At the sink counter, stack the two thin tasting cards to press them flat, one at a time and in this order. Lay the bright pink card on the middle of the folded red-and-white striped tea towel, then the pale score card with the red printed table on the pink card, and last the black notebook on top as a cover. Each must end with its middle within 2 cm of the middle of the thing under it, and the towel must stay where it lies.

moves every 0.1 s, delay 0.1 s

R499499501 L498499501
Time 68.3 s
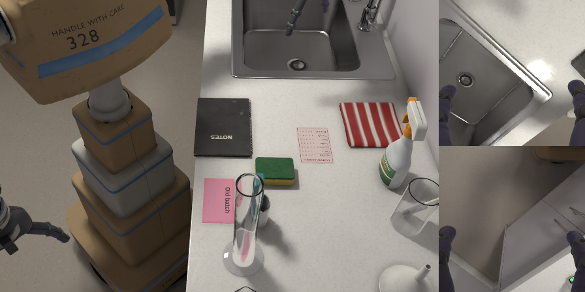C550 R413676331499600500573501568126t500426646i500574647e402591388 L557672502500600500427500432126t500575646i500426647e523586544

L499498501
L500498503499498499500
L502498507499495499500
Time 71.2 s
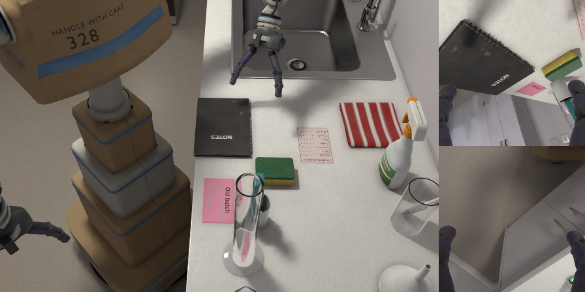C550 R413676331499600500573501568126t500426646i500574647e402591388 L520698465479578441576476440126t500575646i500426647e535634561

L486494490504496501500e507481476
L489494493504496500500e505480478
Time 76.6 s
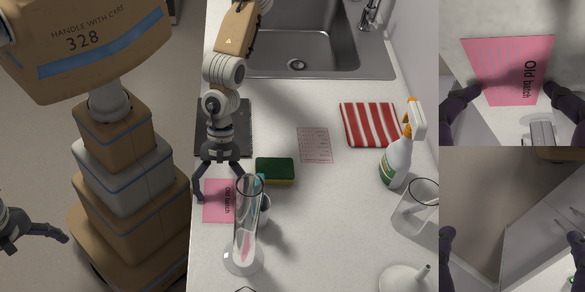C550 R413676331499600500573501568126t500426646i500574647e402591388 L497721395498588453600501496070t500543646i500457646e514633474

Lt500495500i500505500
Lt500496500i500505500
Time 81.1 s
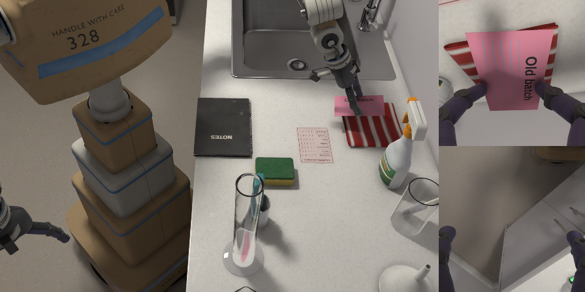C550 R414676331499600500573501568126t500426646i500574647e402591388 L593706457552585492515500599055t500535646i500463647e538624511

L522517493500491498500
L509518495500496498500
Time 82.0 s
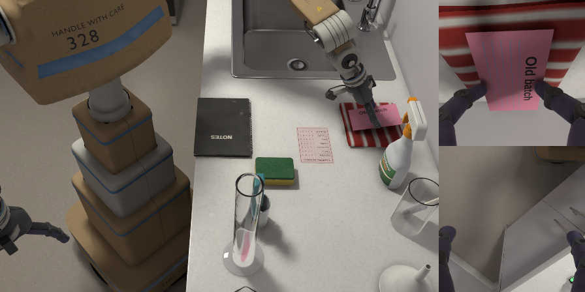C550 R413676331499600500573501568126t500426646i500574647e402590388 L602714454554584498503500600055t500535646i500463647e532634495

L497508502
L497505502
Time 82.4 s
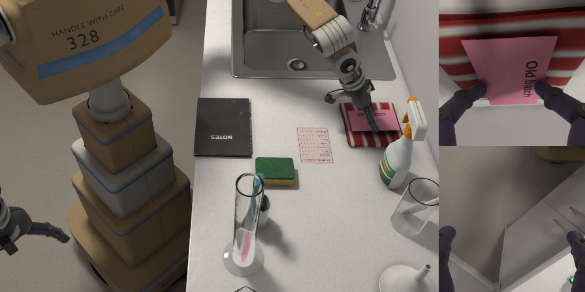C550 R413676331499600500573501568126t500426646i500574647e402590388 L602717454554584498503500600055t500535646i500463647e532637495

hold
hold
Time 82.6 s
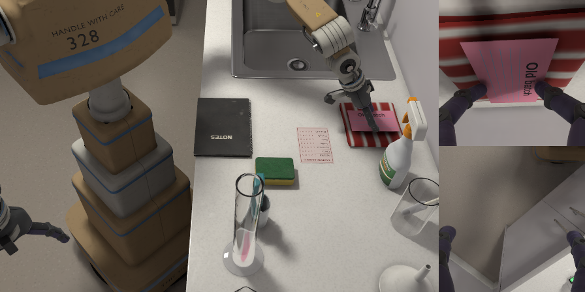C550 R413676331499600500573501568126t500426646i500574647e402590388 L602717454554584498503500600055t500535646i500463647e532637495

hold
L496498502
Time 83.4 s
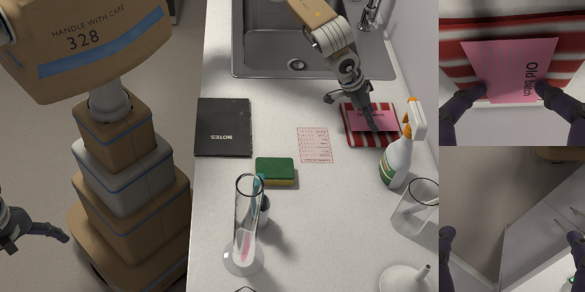C550 R413676331499600500573501568126t500426646i500574647e402590388 L601717454554584498503500600055t500535646i500463646e532636495

Lt500512500i500490500
L497498502
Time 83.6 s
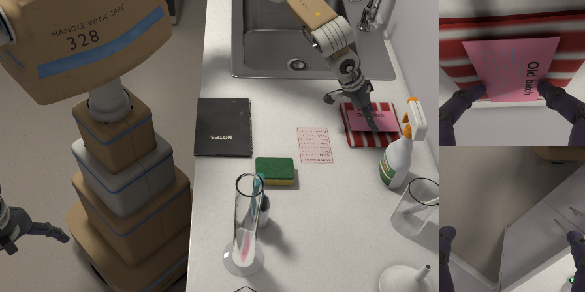C550 R413676331499600500573501568126t500426646i500574647e402590388 L601717454554584498503500600063t500540646i500460646e532637495

Li500495500
hold
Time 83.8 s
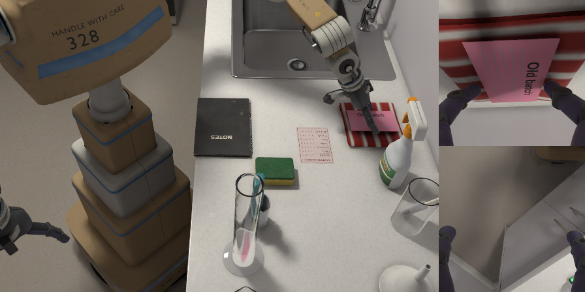C550 R413676331499600500573501568126t500426646i500574647e402590388 L601717454554584498503500600075t500547646i500455646e532636495

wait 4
L499497502
L498493501
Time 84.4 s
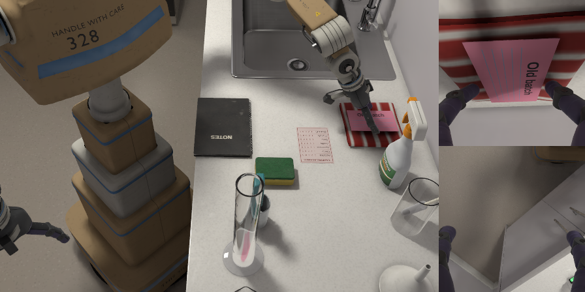C550 R413676331499600500573501568126t500426646i500574647e402590388 L601717454554584498503500600077t500547646i500454646e532636495

L497485501500502500500
L493480500500506501500i500499500
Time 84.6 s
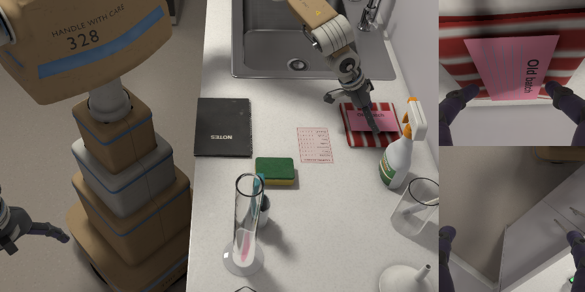C550 R413676331499600500573501568126t500426646i500574647e402590388 L601716453554584498503500600077t500547646i500454646e532636495

L485479497500515502500
L477483494500523503500
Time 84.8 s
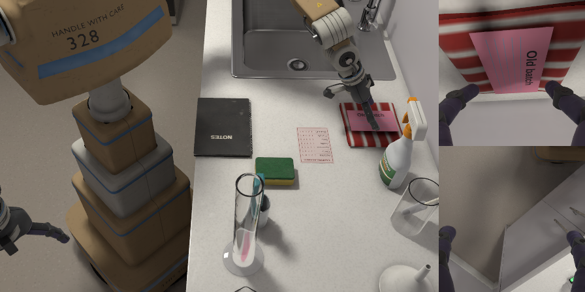C550 R413676331499600500573501568126t500426646i500574647e402590388 L599711453553584495509500600077t500547646i500453646e534632498

L474488493501528503500
L473493493501530503500t500501500i500499500
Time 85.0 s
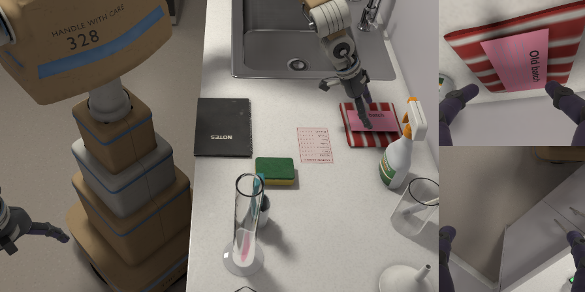C550 R413676331499600500573501568126t500426646i500574647e402590388 L595709451550585486526500597078t500547646i500453646e536628504

L473497492501530503500
L474499492501529503500
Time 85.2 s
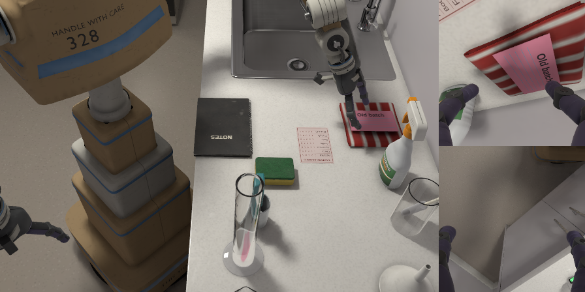C550 R413676331499600500573501568126t500426646i500574647e402590388 L589708449545586477546500589078t500548646i500453646e538625511

L474500492502529503500
L474499492502529503500
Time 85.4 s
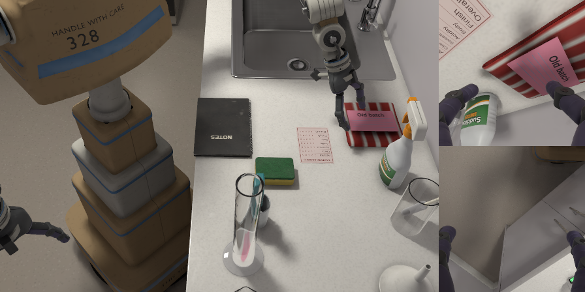C550 R413676331499600500573501568126t500426646i500574647e402591388 L584708447538587470563499578079t500548646i500452646e539624515

L474498492502530503500
L475498492502529502500
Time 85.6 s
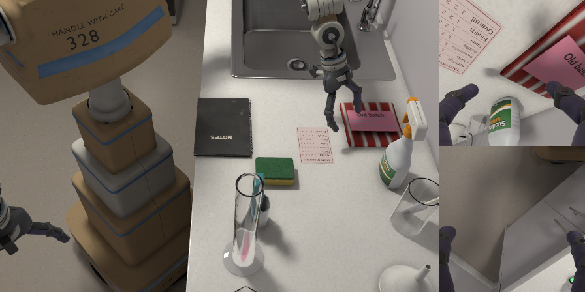C550 R413676331499600500573501568126t500426646i500574647e402591388 L578708445529589464578500563079t500548646i500452646e540623518

L475498491502529502500
L474498491502529501500
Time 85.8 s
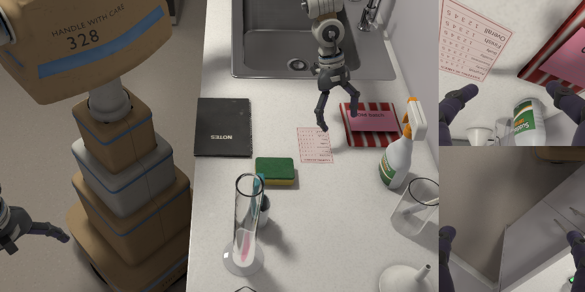C550 R413676331499600500573501568126t500426646i500574647e402591388 L573708443521589460589500546079t500548646i500452646e540623519

L474498491502528501500
L476501491502527501500
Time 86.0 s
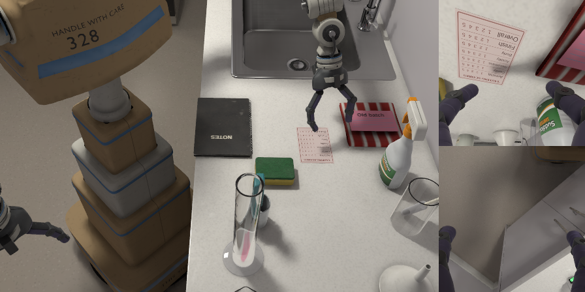C550 R413676331499600500573501568126t500426646i500574647e402591388 L568708441512590458596500526079t500548646i500452646e540622519

L480506493502523501500
L484509495502518501500
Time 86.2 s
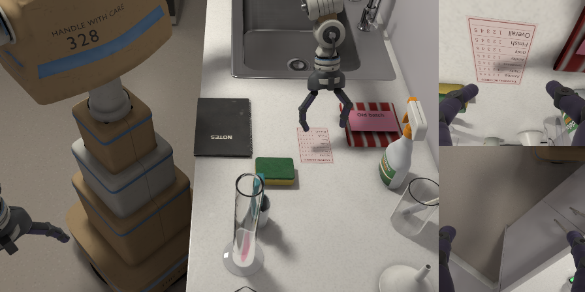C550 R413676331499600500573501568126t500426646i500574647e402591388 L563709439503591458600500508079t500548646i500452646e539622517

L491506498501509500500
hold
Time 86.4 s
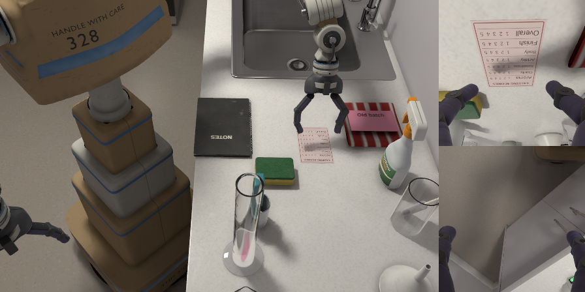C550 R413676331499600500573501568126t500426646i500574647e402591388 L561711438498591460600500497079t500548646i500452646e539623514

hold
hold
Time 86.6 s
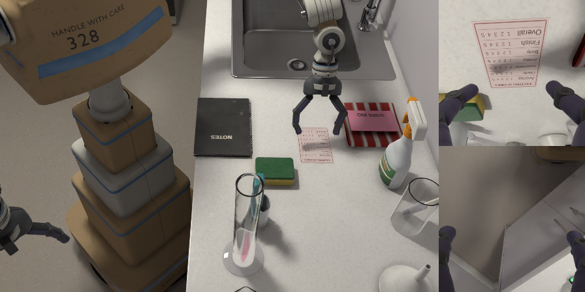C550 R413676331499600500573501568126t500426646i500574647e402591388 L560711438498591460600500496079t500548646i500452646e539623514

hold
hold
L500499500
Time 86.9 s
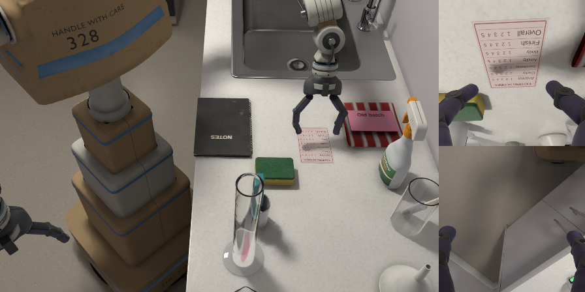C550 R413676331499600500573501568126t500426646i500574647e402590388 L560711438498591460600500496079t500548646i500452646e539623514

hold
hold
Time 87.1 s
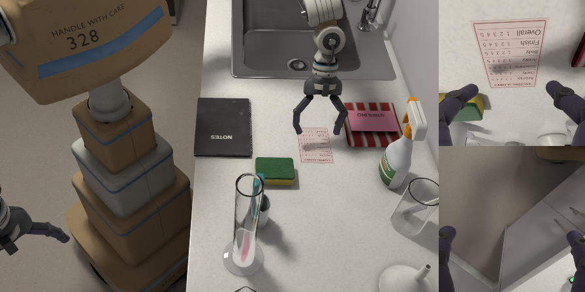C550 R413676331499600500573501568126t500426646i500574647e402591388 L561711438498591460600500497079t500548646i500452646e539623514

hold
L499510500
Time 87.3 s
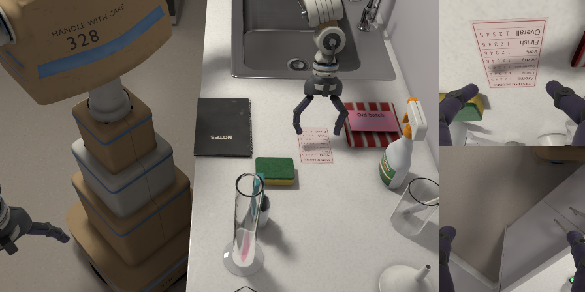C550 R413676331499600500573501568126t500426646i500574647e402591388 L561711438498591460600500497079t500548646i500452646e539623513

L499520499
L499522499
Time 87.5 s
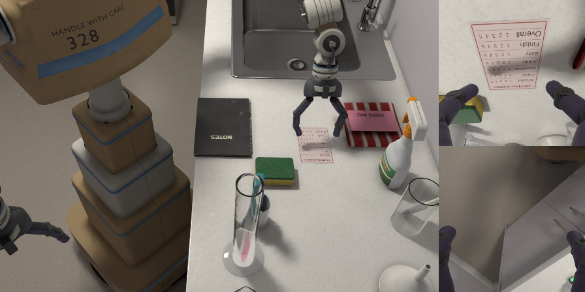C550 R413676331499600500573501568126t500426646i500574647e402590388 L561714438498591460600500496079t500548646i500452646e539624513

L499516499
L499511500
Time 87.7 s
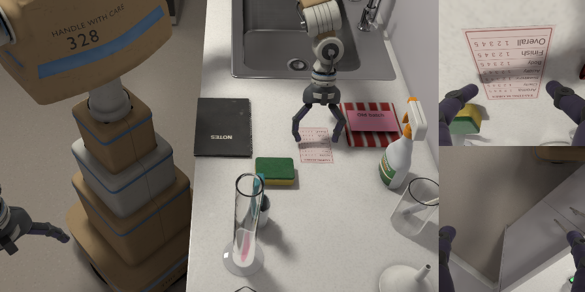C550 R413676331499600500573501568126t500426646i500574647e402591388 L561719437498592460600500496079t500548646i500452646e539628511

L499507501
L499503501
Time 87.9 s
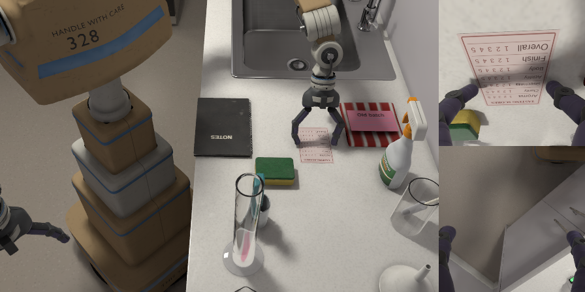C550 R413676331499600500573501568126t500426646i500574647e402591388 L561721437498592460600500496079t500548646i500452646e539630511

hold
hold
hold
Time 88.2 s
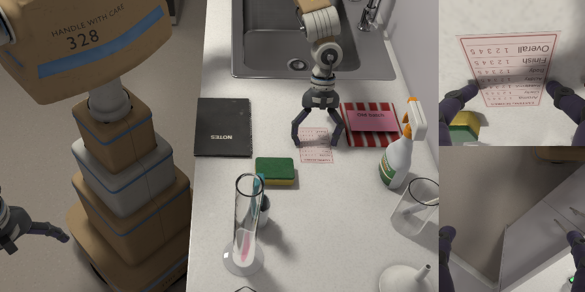C550 R413676331499600500573501568126t500426646i500574647e402590388 L561721437498591459600501496079t500548646i500452646e539630511

Lt500495500i500506501
Li500506500
hold
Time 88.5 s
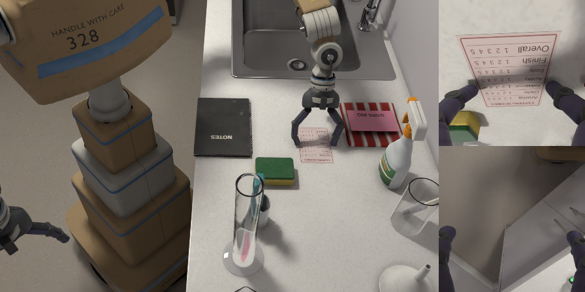C550 R413676331499600500573501568126t500426646i500574647e402591388 L561721437498591459600501496077t500547646i500453646e539630510

Lt500497500
Li500505500
Li500504500
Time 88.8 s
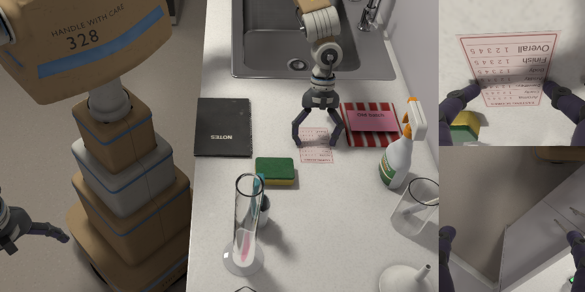C550 R413676331499600500573501568126t500426646i500574647e402591388 L561721437498591459600500496072t500544646i500455646e539630510

Lt500495500i500509500
Lt500495500i500509500
Lt500494500i500509500
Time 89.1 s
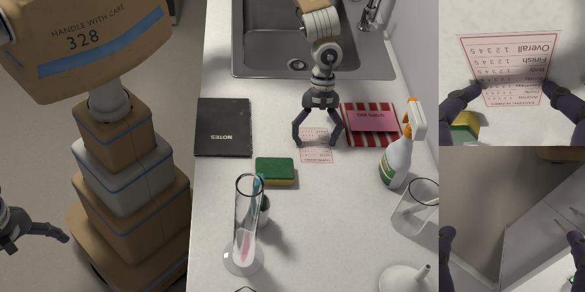C550 R413676331499600500573501568126t500426646i500574647e402591388 L561721437498591459600500496069t500543646i500457646e539630510

L500499502i500508500
hold
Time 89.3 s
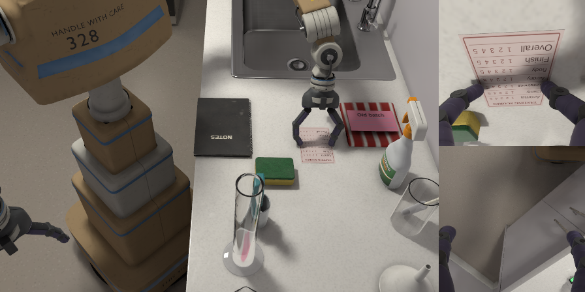C550 R413676331499600500573501568126t500426646i500574647e402591388 L561721437498591459600500496066t500542646i500459646e539630510

Lt500495499
hold
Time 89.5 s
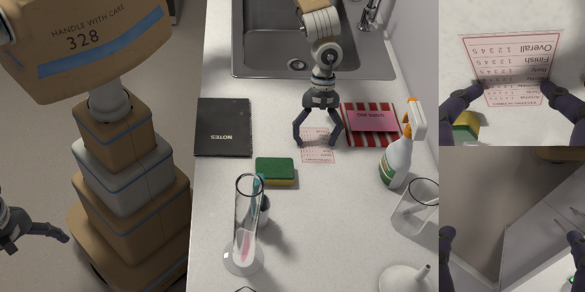C550 R413676331499600500573501568126t500426646i500574647e402591388 L561721437498591459600500496066t500541646i500459646e539630510

hold
L499497502i500508500
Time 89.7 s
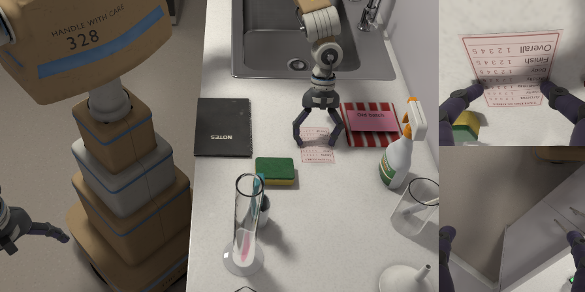C550 R413676331499600500573501568126t500426646i500574647e402591388 L561721437498591459600500496066t500541646i500459646e539630510

L499495501t500496500i500507500
L499491500t500497500i500506500
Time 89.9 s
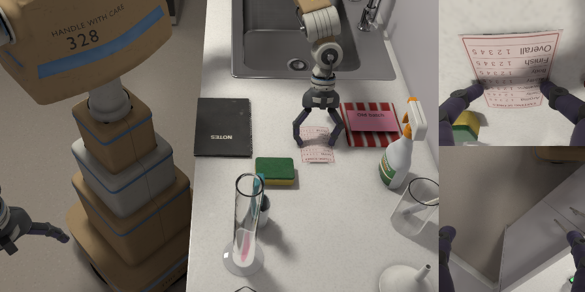C550 R413676331499600500573501568126t500426646i500574647e402591388 L561721437498591460600500497065t500541646i500459647e539630511

L499488500500501500500
L499484502i500505500
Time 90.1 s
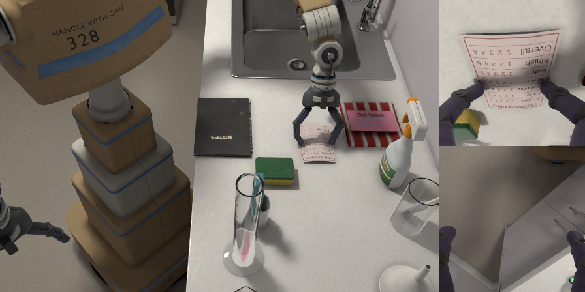C550 R413676331499600500573501568126t500426646i500574647e402591388 L561720437498591460600500497065t500542646i500459647e539629511

L500483503
L500487502t500497500
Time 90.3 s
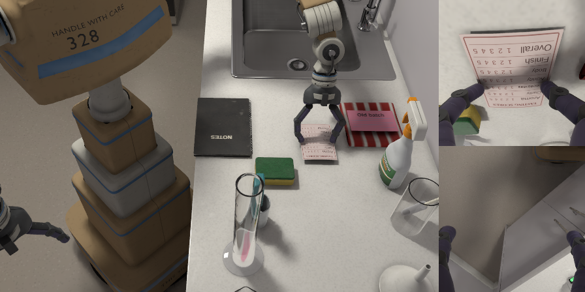C550 R413676331499600500573501568126t500426646i500574647e402590388 L561717437498592460600500496066t500542646i500459647e539628511

Li500505499
hold
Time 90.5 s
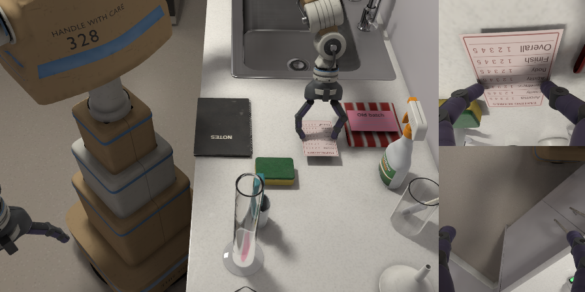C550 R413676331499600500573501568126t500426646i500574647e402590388 L561715438498591460600500496066t500542646i500459647e539626512

hold
L504488504500494500500
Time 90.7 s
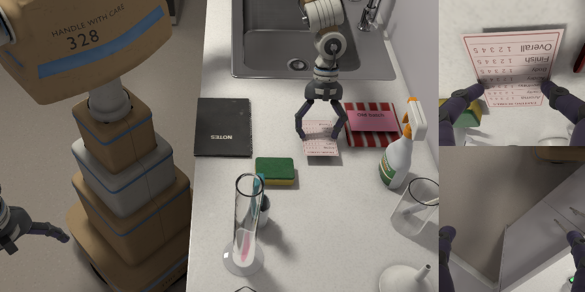C550 R413676331499600500573501568126t500426646i500574647e402591388 L561715438498591460600500496066t500542646i500459647e539626512

L511479507499487500500
L518480509498479500500
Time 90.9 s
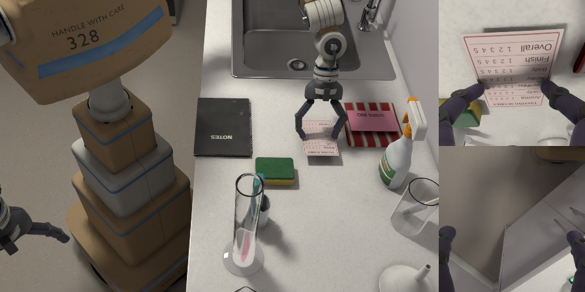C550 R413676331499600500573501568126t500426646i500574647e402591388 L562714438499592460600500498066t500542646i500459647e539625513

L522490511498473499500
L524496511498470499500
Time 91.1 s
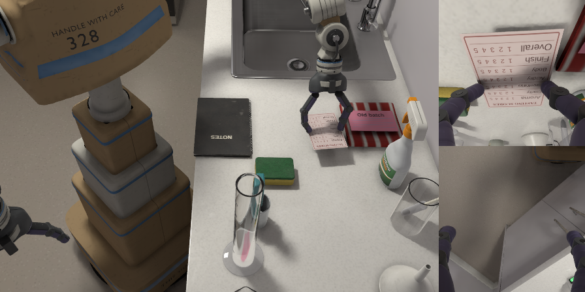C550 R413676331499600500573501568126t500426646i500574647e402590388 L566709440505591459599501512066t500542646i500459647e540624516

L524499511498469499500
L524500512498469499500
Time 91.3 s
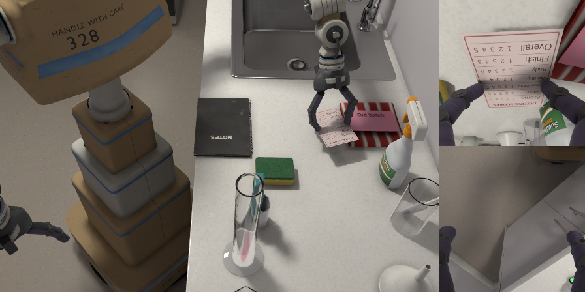C550 R413676331499600500573501568126t500426646i500574647e402591388 L571708442514590459594500533066t500542646i500459647e540624518

L524500511498468498500i500504500e499504494
L524499511498469498500e498503486
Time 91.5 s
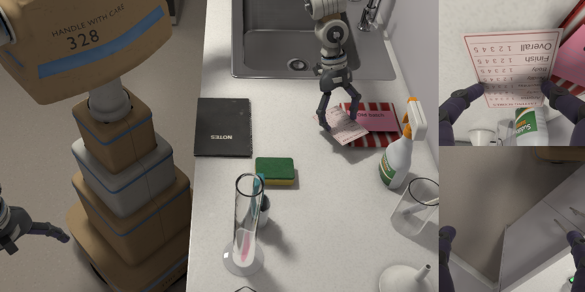C550 R413676331499600500573501568126t500426646i500574647e402591388 L577709444523590462585501553066t500542646i500459647e540625518

L524499510499470498500e496503482
L525499511499469497500
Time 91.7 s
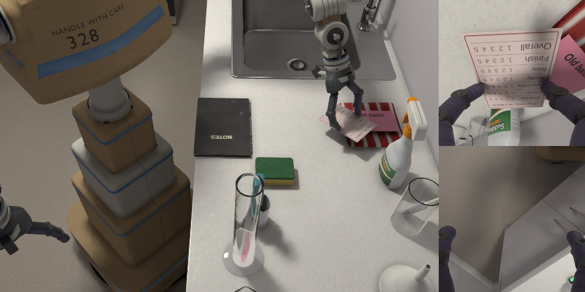C550 R413676331499600500573501568126t500426646i500574647e402590388 L582709446531589467572501570066t500542646i500459647e540626517

L524499510499469497500
L525500510499469497500
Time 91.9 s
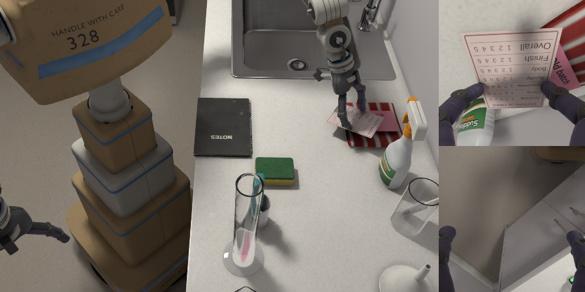C550 R413676331499600500573501568126t500426646i500574647e402591388 L588709448539588474555500584066t500542646i500459647e539627513

L525502510500470497500
L523509509500472497500
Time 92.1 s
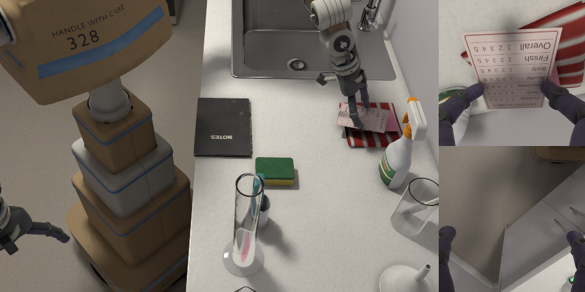C550 R413676331499600500573501568126t500426646i500574647e402591388 L593709450545587482535501594066t500542646i500459647e538628508

L518515507500477498500
L509516505500487498500
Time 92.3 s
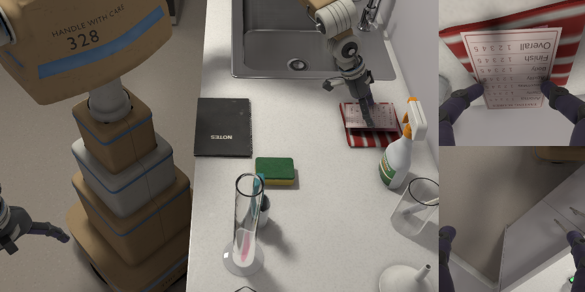C550 R413676331499600500573501568126t500426646i500574647e402591388 L599711452549587492515500599066t500542646i500459647e535632500

L501512503500495498500
L498506503500499499500
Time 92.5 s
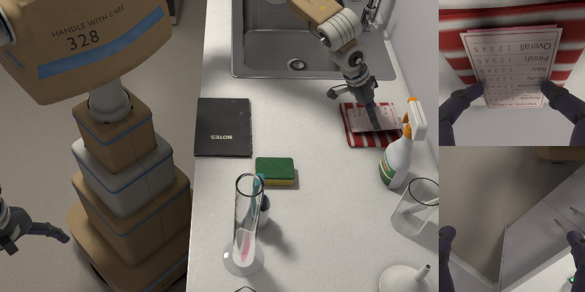C550 R413676331499600500573501568126t500426646i500574647e402591388 L602715453550586498504500600066t500542646i500459647e531637493

hold
hold
